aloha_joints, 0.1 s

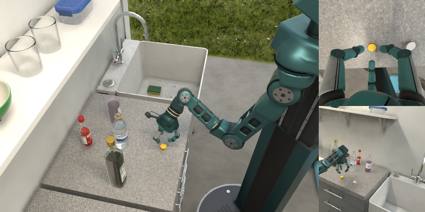R joints 62 13 110 41 -98 117, 339 -325 77, 11 -14 -98, -97 -23 -8, 44, tips 0 -30 152, 26 15 152, -26 15 152. Torso joints 743. Camera 798 384 1120, -37 -60 -71, -85 53 -1
[1.083, 0.235, 1.921, 0.714, -1.712, 2.046, 0.29, 0.000, -0.030, 0.152, 0.026, 0.015, 0.152, -0.026, 0.015, 0.152, 0.743]

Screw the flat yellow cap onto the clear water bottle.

[1.083, 0.249, 1.947, 0.718, -1.742, 2.072, 0.30, 0.000, -0.030, 0.152, 0.027, 0.015, 0.151, -0.026, 0.015, 0.152, 0.719]
